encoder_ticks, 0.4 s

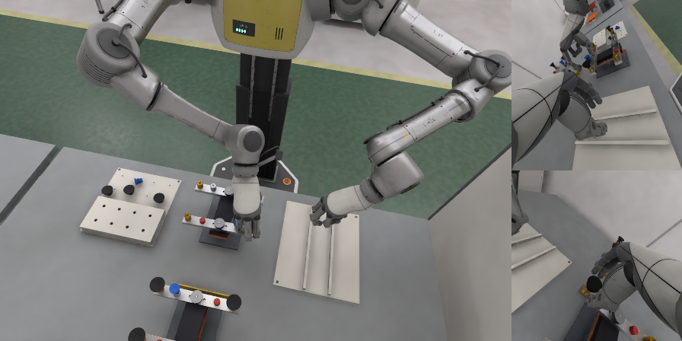R joints 85 23 -112 104 25 -62 120, 605 94 128, 9 6 -99, 97 20 10, 44, tips 14 20 134, 26 80 135, 7 81 135, -11 44 68. L joints 36 74 -54 117 87 -43 -26, 540 296 134, 0 0 -100, -37 93 0, 40, tips 14 -23 134, 26 -79 135, 7 -79 135, -11 -43 71. Torso joints 882. Base. Camera 968 138 860, -59 -8 -80, -20 98 5
3017,2308,769,3227,2330,1338,3418,44,14,20,134,26,80,135,7,81,135,-11,44,68,2460,2890,1429,3380,3042,1558,1749,40,14,-23,134,26,-79,135,7,-79,135,-11,-43,71,882,0,0,2048

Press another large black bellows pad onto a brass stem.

3051,2356,773,3291,2344,1337,3406,44,14,21,134,26,80,135,7,81,135,-11,44,71,2459,2888,1428,3379,3038,1560,1749,40,14,-23,134,26,-79,135,7,-79,135,-11,-43,71,885,0,0,2048
